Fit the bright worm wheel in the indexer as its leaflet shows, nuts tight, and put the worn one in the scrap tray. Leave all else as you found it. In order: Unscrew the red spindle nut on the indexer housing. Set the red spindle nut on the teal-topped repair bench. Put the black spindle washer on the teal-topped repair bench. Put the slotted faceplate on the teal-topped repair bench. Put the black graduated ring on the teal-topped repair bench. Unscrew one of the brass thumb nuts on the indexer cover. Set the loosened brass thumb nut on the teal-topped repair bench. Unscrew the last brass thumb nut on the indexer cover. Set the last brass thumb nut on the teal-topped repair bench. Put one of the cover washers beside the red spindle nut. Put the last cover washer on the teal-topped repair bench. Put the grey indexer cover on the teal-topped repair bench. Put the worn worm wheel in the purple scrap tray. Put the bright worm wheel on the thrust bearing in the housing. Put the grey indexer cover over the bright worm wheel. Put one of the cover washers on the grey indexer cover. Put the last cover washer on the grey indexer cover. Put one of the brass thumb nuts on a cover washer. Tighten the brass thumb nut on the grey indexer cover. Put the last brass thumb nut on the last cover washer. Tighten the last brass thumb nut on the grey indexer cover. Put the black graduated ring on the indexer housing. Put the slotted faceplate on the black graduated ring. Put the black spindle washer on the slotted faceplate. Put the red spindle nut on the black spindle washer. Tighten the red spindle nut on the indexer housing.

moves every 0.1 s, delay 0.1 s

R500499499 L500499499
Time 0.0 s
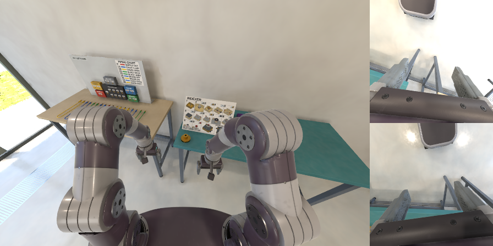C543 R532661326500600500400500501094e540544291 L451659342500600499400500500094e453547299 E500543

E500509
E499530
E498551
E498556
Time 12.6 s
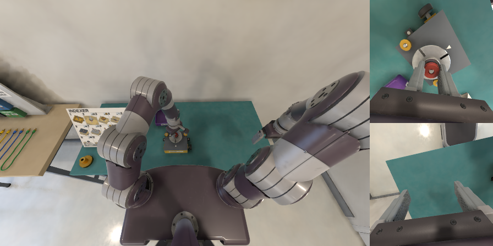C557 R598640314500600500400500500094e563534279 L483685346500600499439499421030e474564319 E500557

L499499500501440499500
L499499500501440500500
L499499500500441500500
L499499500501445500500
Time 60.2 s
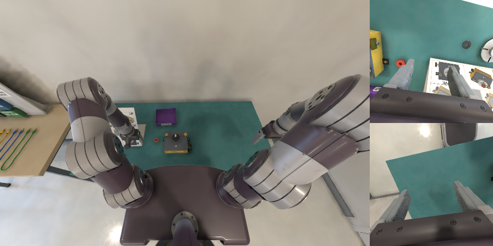C557 R598641314501600500400501500094e563535279 L424682332499600499400499496072e432559312 E500557

L554492512
L554493511
L553494512
L553495512
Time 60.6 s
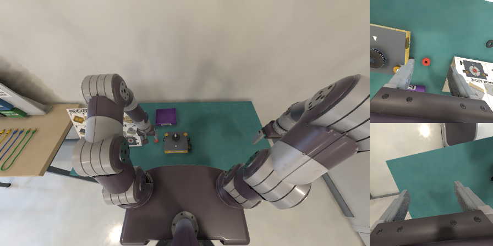C557 R598641314501600500400501500094e563535279 L447679337498600499400498496072e448557313 E500557

L554496512
L554498511
L551500511
L546502509500500498500
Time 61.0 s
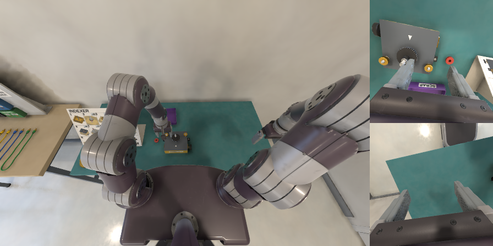C557 R598641314500600500400500500094e563535279 L469678343498600499400498496072e463557314 E500557

L537506508
L525511506
L512518502
L503522500
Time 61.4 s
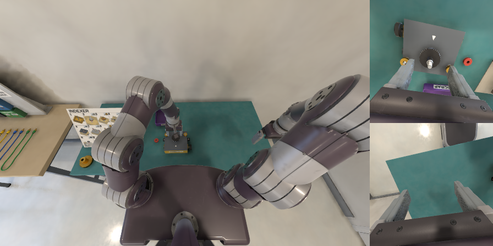C557 R598641314500600500400500500094e563535279 L483682346499600499400499496072e472562316 E500557

L500524499
L499523499
L499518499
L499513499
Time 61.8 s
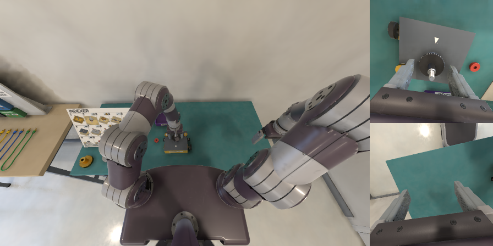C557 R598641314500600500400500500094e563535279 L483692346499600499400499496072e475569321 E500557

L499508499
L499505499
hold
hold
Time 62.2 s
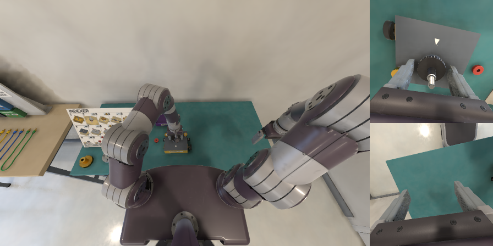C557 R598641314500600500400500500094e563535279 L483695346500600499400499496072e475573323 E500557

hold
L499499499501500499480
hold
L499499499500500500500
hold
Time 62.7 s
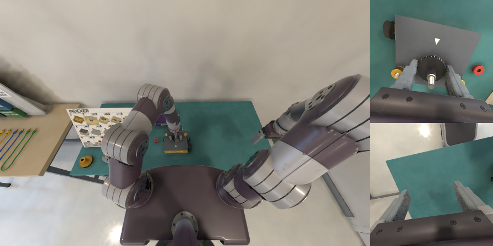C557 R598641314500600500400500500094e563535279 L483695346500600500400500496057e475573323 E500557

hold
hold
L499497499
L499494499
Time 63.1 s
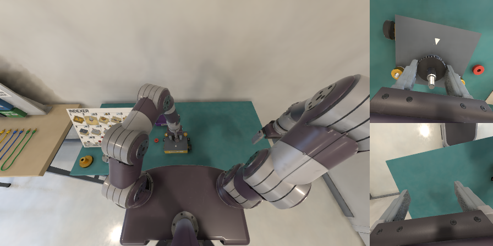C557 R598641314500600500400500500094e563535279 L483695346500600499400500496057e475573323 E500557

L499489498
L500486498
L500482499
L499478499
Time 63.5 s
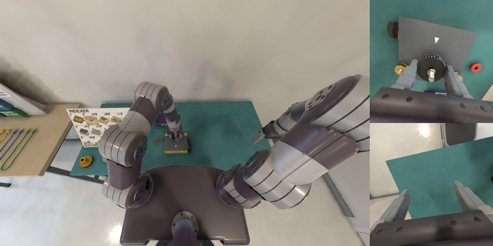C557 R598641314500600500400500500094e563535279 L483691346500600500400500496057e475570321 E500557

L499474499
L497473498
L484478493
L468486488
